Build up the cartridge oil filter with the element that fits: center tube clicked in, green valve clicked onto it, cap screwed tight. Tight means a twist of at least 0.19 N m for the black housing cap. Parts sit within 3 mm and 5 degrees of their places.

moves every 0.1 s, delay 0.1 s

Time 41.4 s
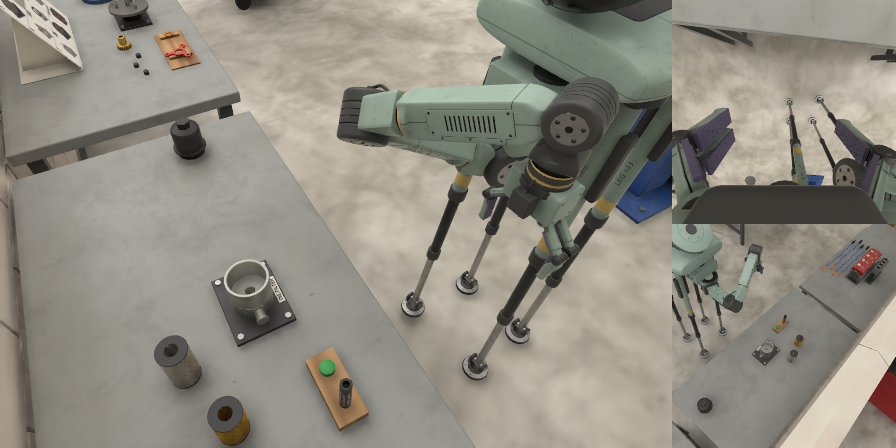C549 R571637363500600500445500583120e513618417

hold
B504497500
B513491500
B525482500
B536474500
B544469500
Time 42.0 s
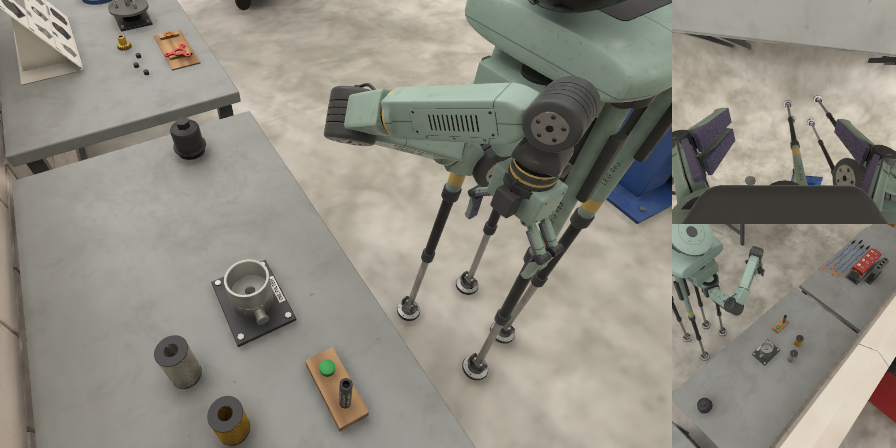C549 R563637363500600500445500583120e507618417

B548466500
B547466500
B542469501
B533476501
B522484500
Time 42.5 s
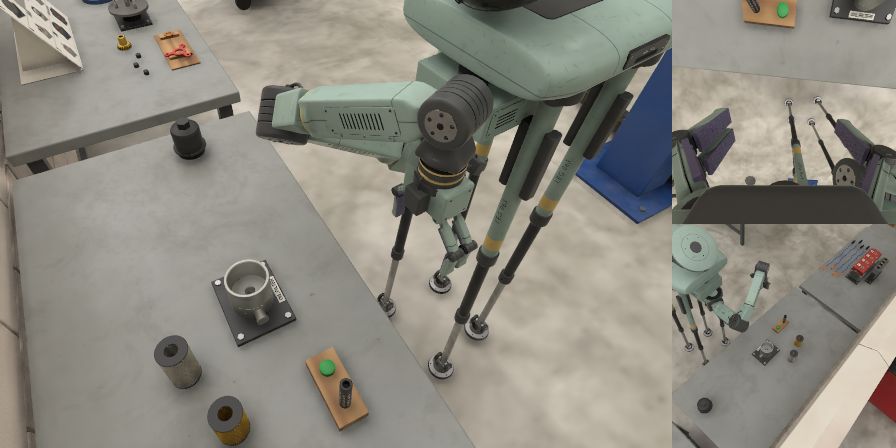C549 R533637364500600500445500583120e477618418

B509494500
hold
hold
hold
hold
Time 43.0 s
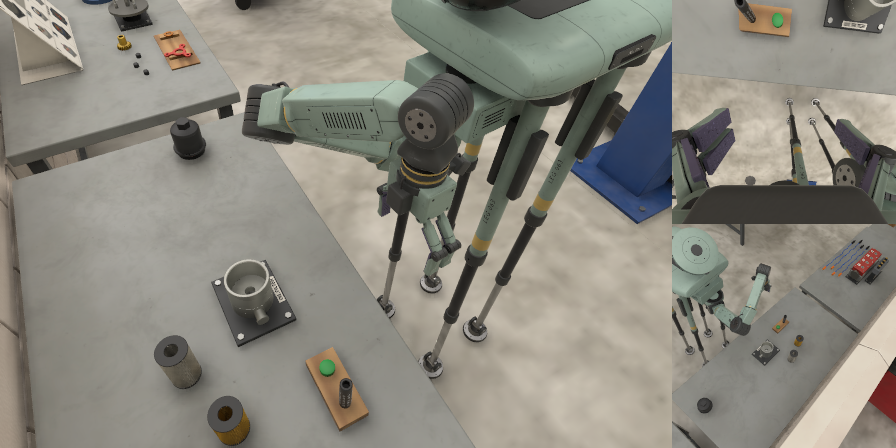C549 R529637364500600500445500583120e470618418

hold
hold
R497505494500500500460
R492510487500500500460
R487517477500500500460e500499502
R483523470500500500460e500499501
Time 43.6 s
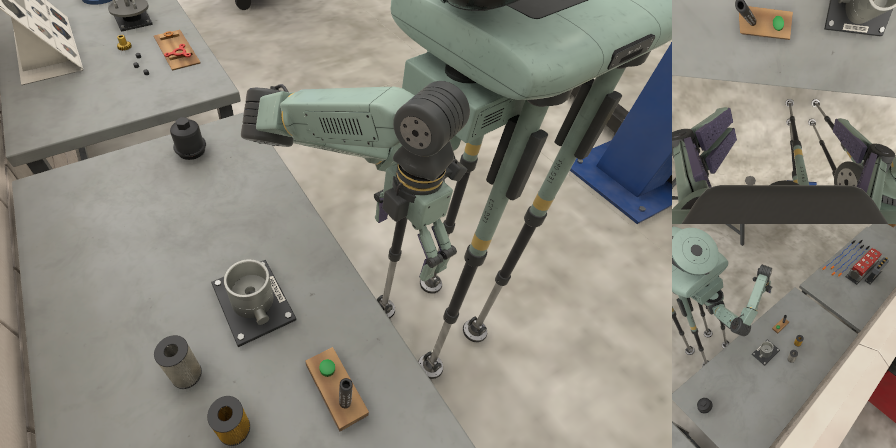C549 R528638362500600500445500583117e470619417

R480526466500500500460e498508492
R479528463499500500460e497515486
R479528462499500500461
R479528463
R480528463
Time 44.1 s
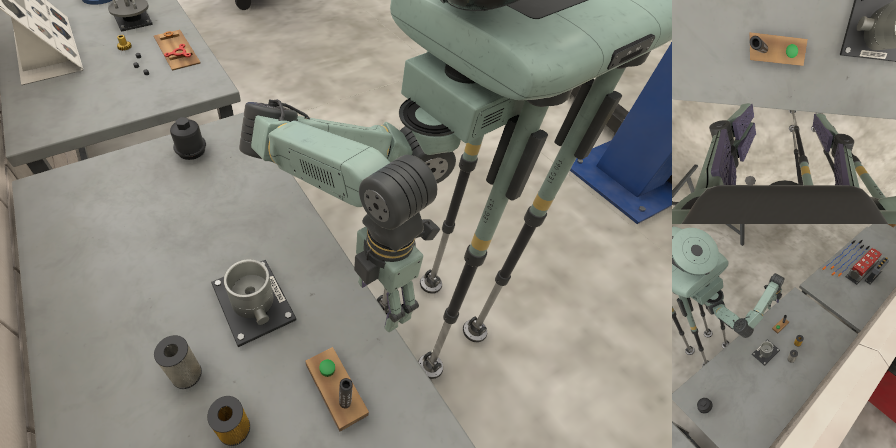C549 R517653343501600501445500583071e469624413

R479529463
R480528466
R482529468
R487524477e503504491
R492518486e503494498
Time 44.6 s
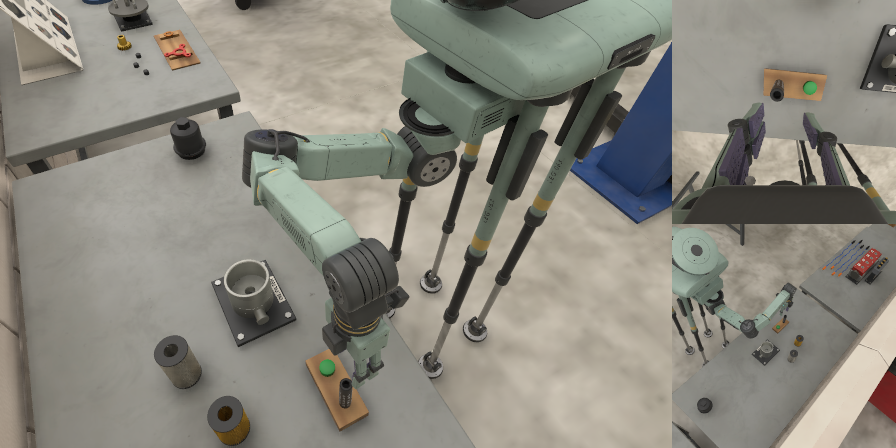C549 R506668325501600501445500583050e470632403

R497508494e502493501
hold
hold
hold
hold
hold
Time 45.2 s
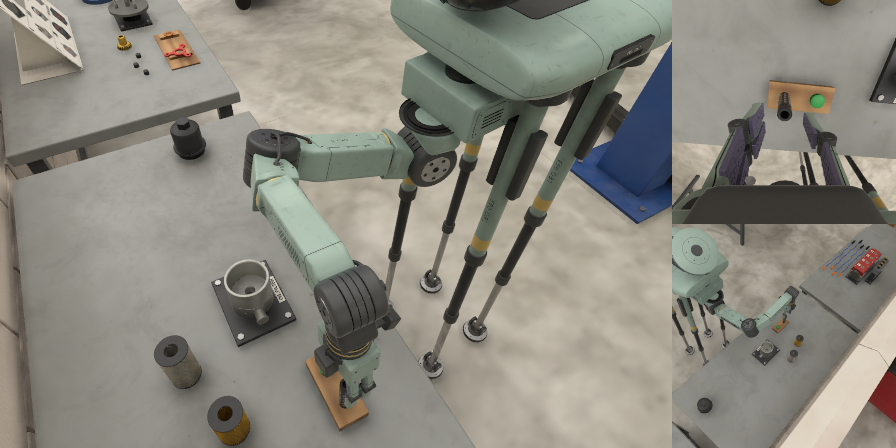C549 R504673321500600500445500583050e471630403

R499507500500500500488
R499514501
R499523501
R500526500
R500523500
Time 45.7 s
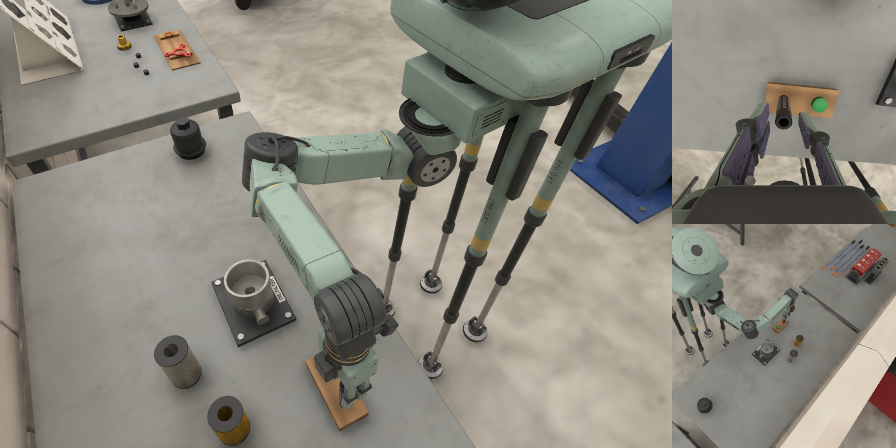C549 R504680321500600500445500583038e470633403

R500515500
R500507500
hold
hold
R500500500500500500462
hold
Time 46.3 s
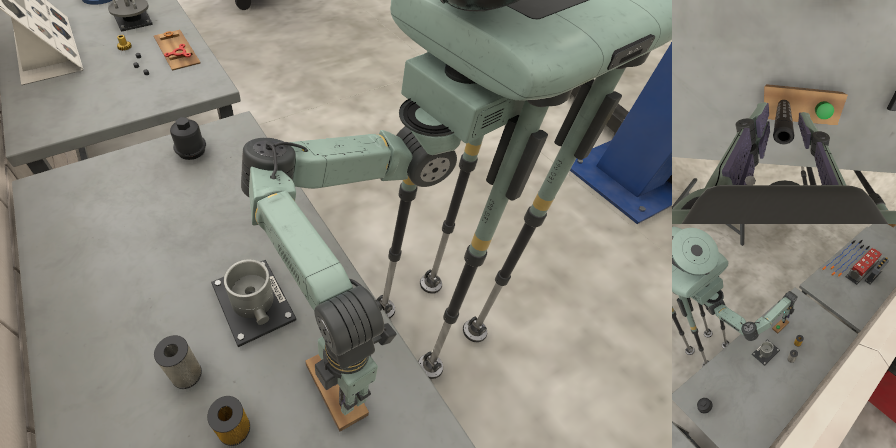C549 R504685321500600500445500583038e469636403

hold
hold
hold
hold
hold
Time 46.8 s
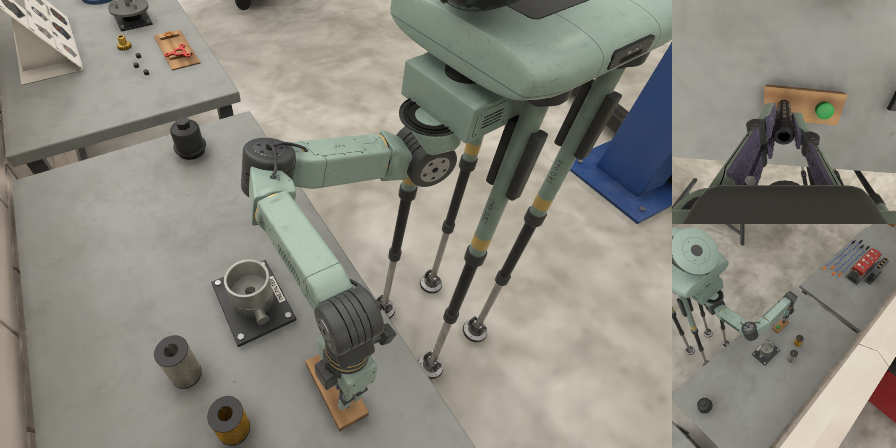C549 R504685321500600500445500583021e469636403

hold
R500493500
R500485500
R498476502
R495469505
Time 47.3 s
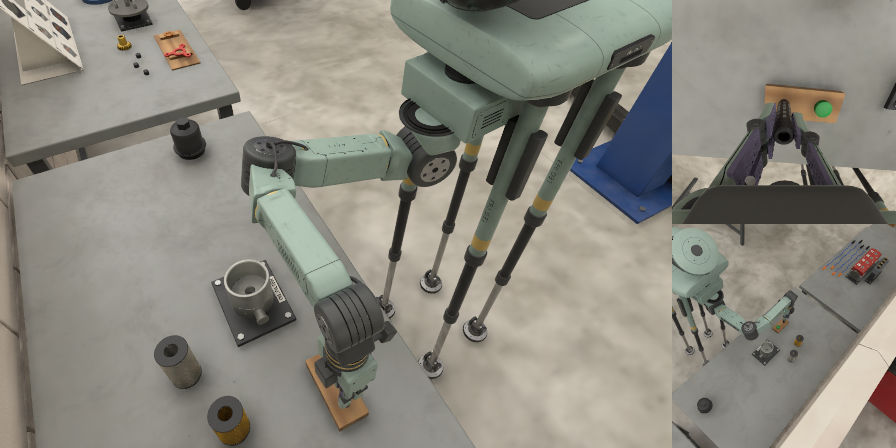C549 R504682321500600500445500583020e469635403

R486467515
R478468525
R470473533
R467478537
R466482538
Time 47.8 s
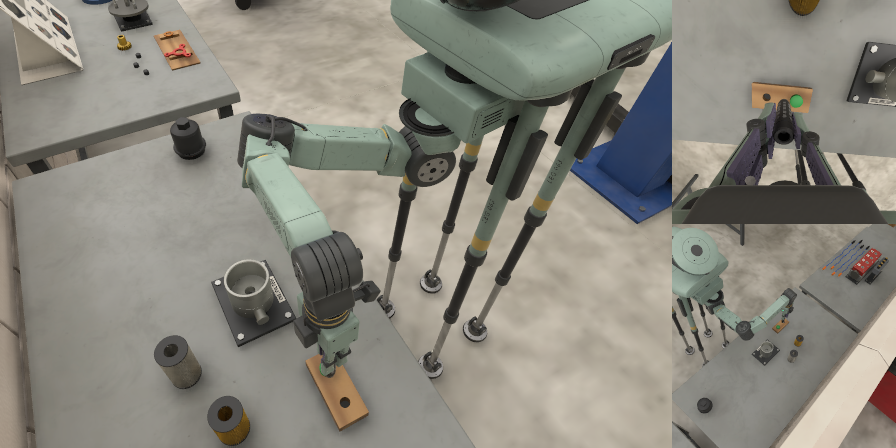C549 R495666331500600499445501583020e467628414

R465483538
R465483538
R465483538e500489541
R465483538e504483542
R466483539e505487539
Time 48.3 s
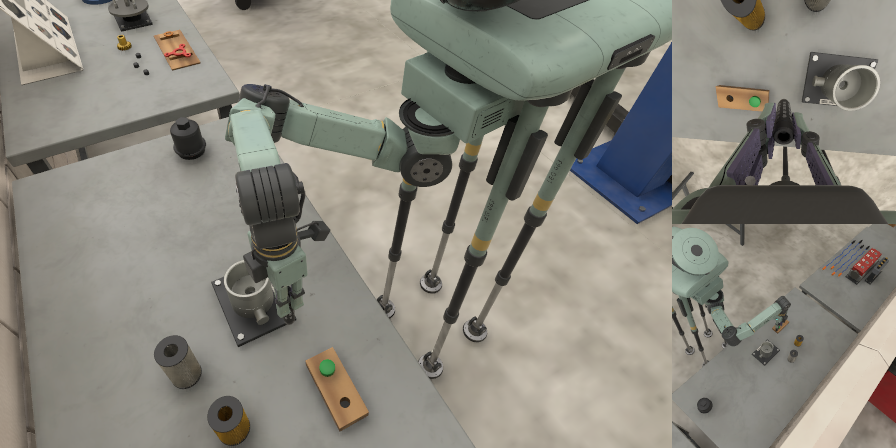C549 R477657351500600499445501583020e464626435

R467487537e502499533
R466495536e502503532
R472511530e505500532
R478528525e503505530
R484540517e499515524
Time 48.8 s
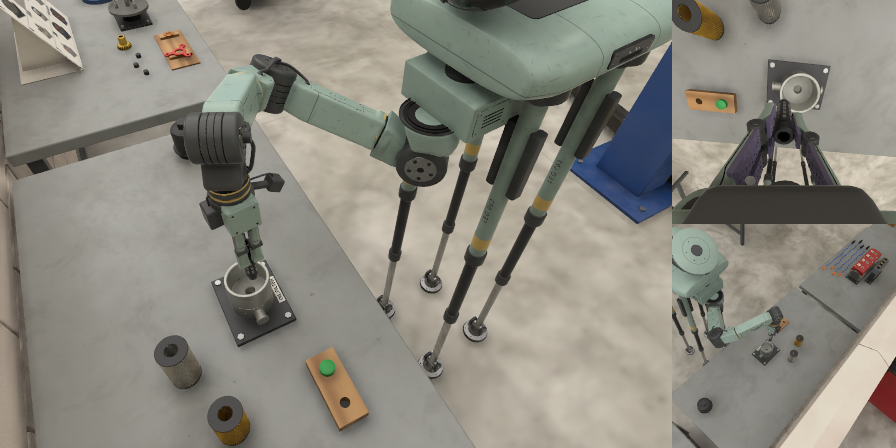C549 R460653370501600500445501583020e466624455

R491544509
R497537504
R499526501
R500513500
hold
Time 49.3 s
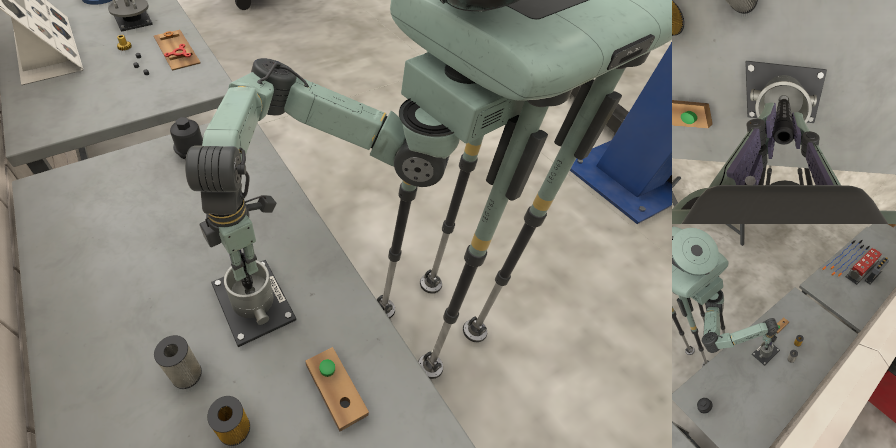C549 R455672376500600500445500583020e464632463

hold
hold
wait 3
R500505500
R501510500
R501512500
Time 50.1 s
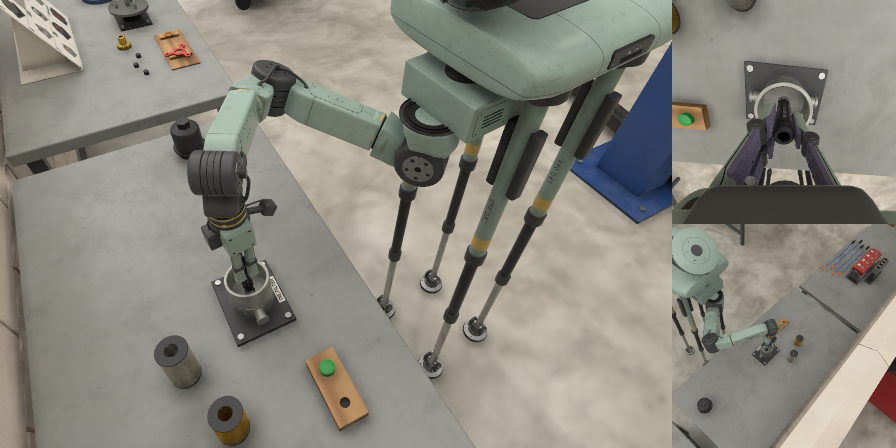C549 R455674376500600500445500583020e464633463

R500511500
R500512500
R500511500
R500508500
R500507500
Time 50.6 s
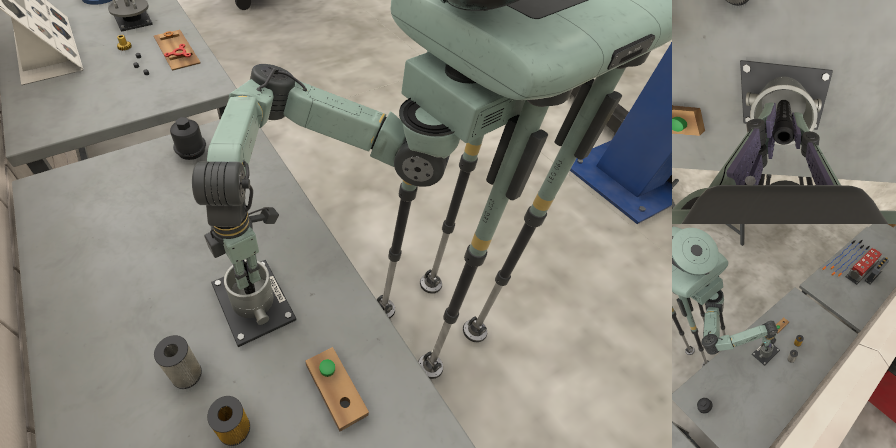C549 R455679376500600500445500583020e464636464

R500503500
R500499500
R500498500
hold
hold
R500500500
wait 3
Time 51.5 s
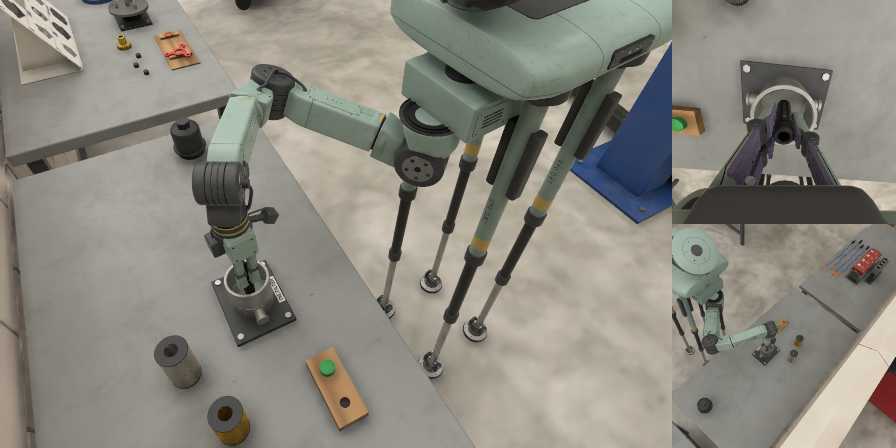C549 R455679376500600500445500583020e464636464

R500500500500500500520
hold
hold
hold
hold
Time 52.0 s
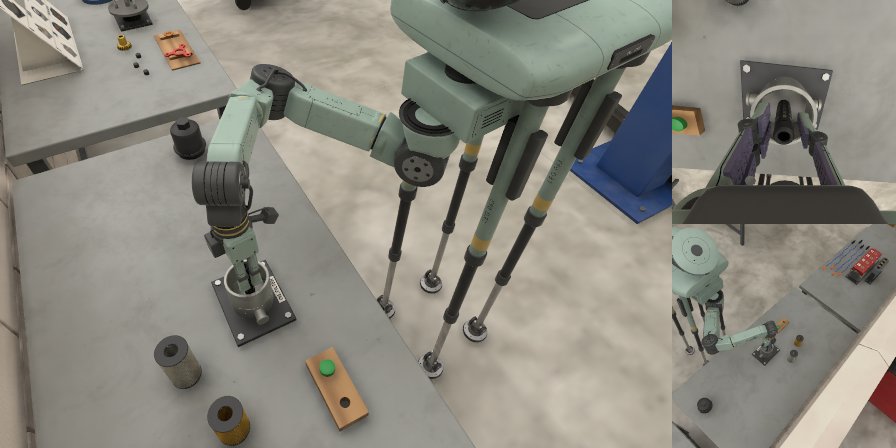C549 R455679376500600500445500583035e464636464

hold
R500496500
R501487500
R501477499500500500540
R500468498500500500540
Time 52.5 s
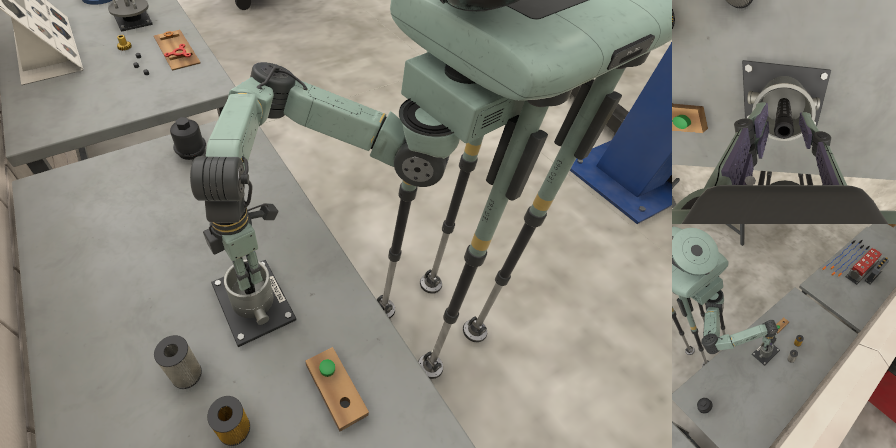C549 R455675376500600500445500583041e464635464

R500466491500500500540
R500472479500501500539
R500486466
R500499456
R500507451
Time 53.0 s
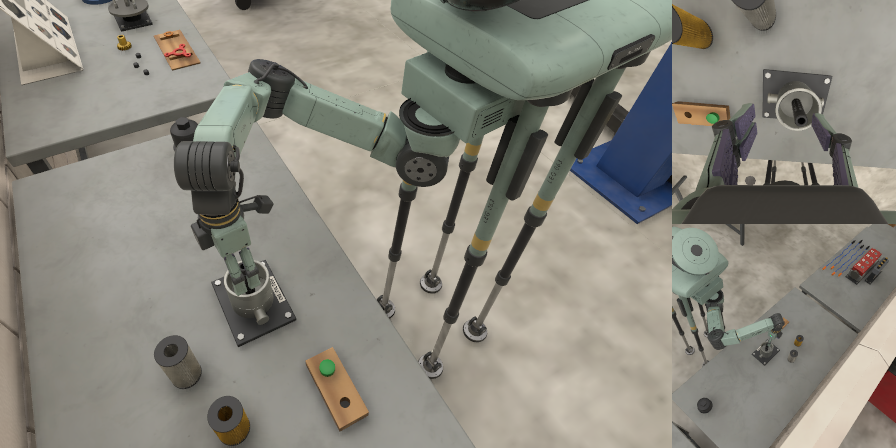C549 R455662367500600500445500584072e464627453

R500512451
R499514450500501501500
R499515449
R500515448
R500515450
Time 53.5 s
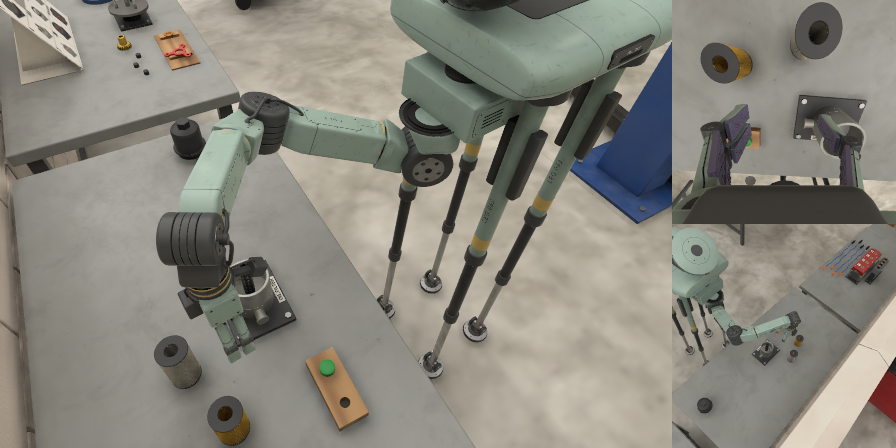C549 R455669338501600501446499584086e464628427

R500515450499501501500
R499517453
R499517459
R499516471
R500513483
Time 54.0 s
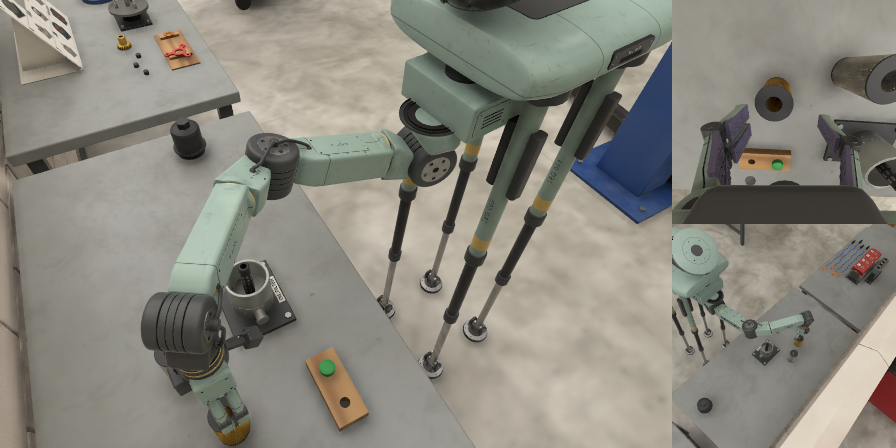C549 R455677314500600501447499585086e470633402

R499507493
R499502498
hold
hold
hold
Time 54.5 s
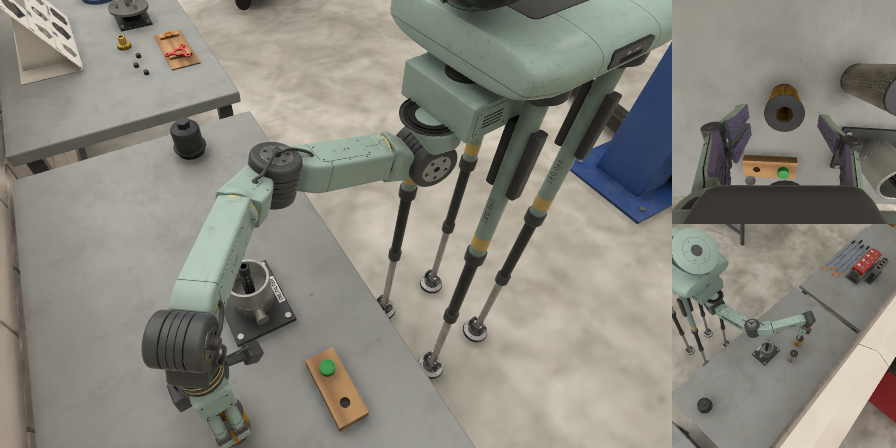C549 R455679311500600500447500585086e472635398

R500511500500500500487
R500521501
R499525501
R500521500
R500512499
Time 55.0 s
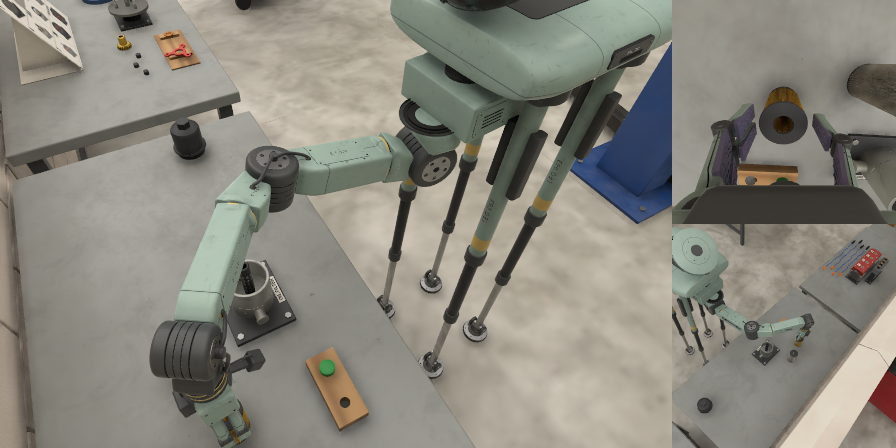C549 R455687311500600500447500585073e470638399

R500504500
hold
R500499500500500500477
R500500500
hold
